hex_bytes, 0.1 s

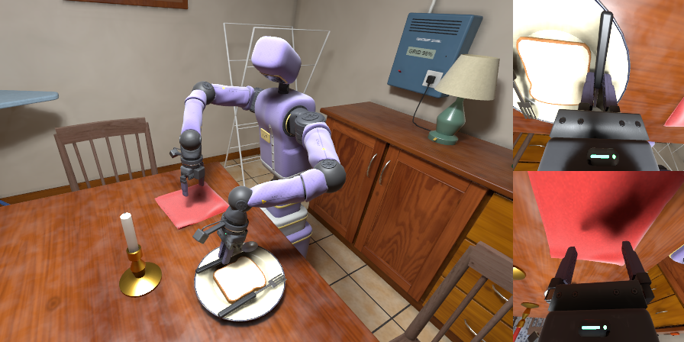R -184 525 750, -1 100 0, 53 0 85, 68. L -51 557 485, -22 96 -15, -56 0 83, 13. Camera 596, 3 51 86, 100 -6 0

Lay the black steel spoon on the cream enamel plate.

8008008008008008000008008008008008008009F1
